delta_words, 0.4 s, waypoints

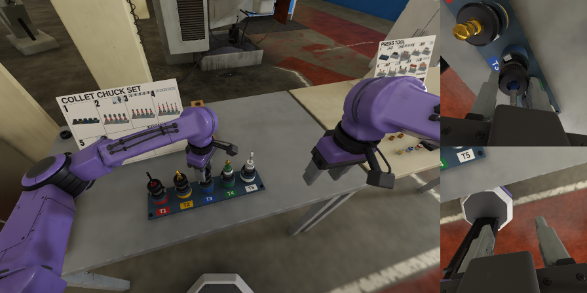R 247 367 228, 0 100 1, 98 0 19, 59. L -52 489 320, 0 100 -1, 39 1 92, 40. Base. Head 0 49. Camera 1471, 0 75 66, 100 0 0

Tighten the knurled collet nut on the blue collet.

R right 0 tipaway 0 L right 0 tipaway 0 open 21 B500500500
